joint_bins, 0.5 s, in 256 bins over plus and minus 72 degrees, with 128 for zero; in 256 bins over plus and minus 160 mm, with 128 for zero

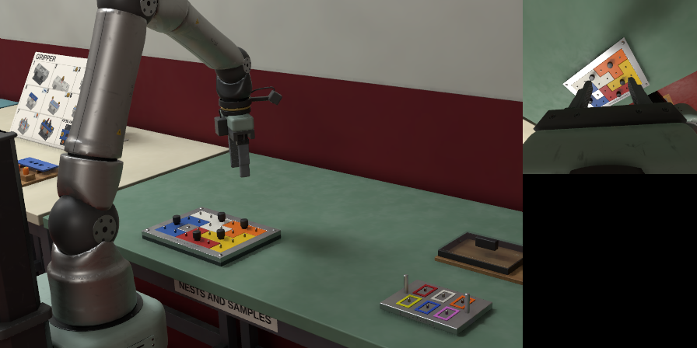R joints -4 18 9 106 -3 56 44, 504 94 164, 0 0 -100, -50 -87 0, 66. Torso joints 506. Camera -665 -1121 695, 68 67 -31, 69 -72 -6

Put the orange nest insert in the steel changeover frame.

done
